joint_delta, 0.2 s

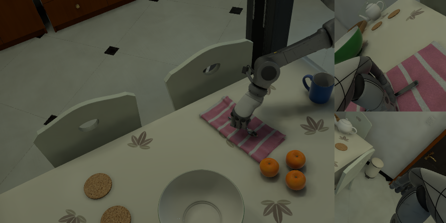R joints 111 31 -69 91 -103 93 -98, 552 104 401, 0 0 -100, 100 0 0, 104, tips 9 -10 133, 25 112 135, 7 113 135, -11 113 131. L joints -18 76 -9 111 38 -43 52, 473 608 13, 0 0 -100, -96 -29 0, 0, tips 19 -44 122, 20 -56 123, 7 -47 72, -11 -45 64. Torso joints 667. Camera 956 1273 1057, -20 -63 -75, -89 45 -13

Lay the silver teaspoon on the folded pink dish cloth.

R500499500499500500499500 L502494497497494501500501t501493498i501506496m500499499r500500499
